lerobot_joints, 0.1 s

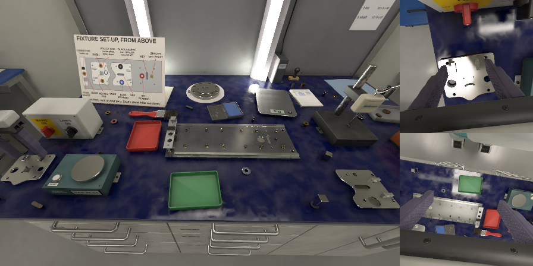R joints 152 8 -95 66 -32 115 -111, 305 -21 496, 0 0 -100, 0 100 0, 128. L joints 99 66 -113 60 101 -79 -4, 486 571 44, 0 0 -100, 4 -100 0, 75. Torso joints 375. Base. Head 0 46. Camera 151 0 485, 70 0 -72, 0 -100 0
{"right_j1.pos": 151.7, "right_j2.pos": 7.7, "right_j3.pos": -95.4, "right_j4.pos": 65.5, "right_j5.pos": -32.4, "right_j6.pos": 115.3, "right_j7.pos": -111.2, "right_grip.pos": 100, "left_j1.pos": 99.4, "left_j2.pos": 65.5, "left_j3.pos": -113.2, "left_j4.pos": 60.4, "left_j5.pos": 100.8, "left_j6.pos": -79.2, "left_j7.pos": -4.5, "left_grip.pos": 59, "t1.pos": 374.9, "forward.pos": 0.0, "left.pos": 0.0, "turn_left.pos": 0.0, "pan.pos": -0.1, "tilt.pos": 45.7}

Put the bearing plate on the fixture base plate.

{"right_j1.pos": 151.7, "right_j2.pos": 7.7, "right_j3.pos": -95.4, "right_j4.pos": 65.6, "right_j5.pos": -32.4, "right_j6.pos": 115.3, "right_j7.pos": -111.2, "right_grip.pos": 100, "left_j1.pos": 98.1, "left_j2.pos": 65.5, "left_j3.pos": -113.1, "left_j4.pos": 60.2, "left_j5.pos": 100.9, "left_j6.pos": -78.1, "left_j7.pos": -5.2, "left_grip.pos": 59, "t1.pos": 374.9, "forward.pos": 0.0, "left.pos": 0.0, "turn_left.pos": 0.0, "pan.pos": -0.1, "tilt.pos": 45.7}
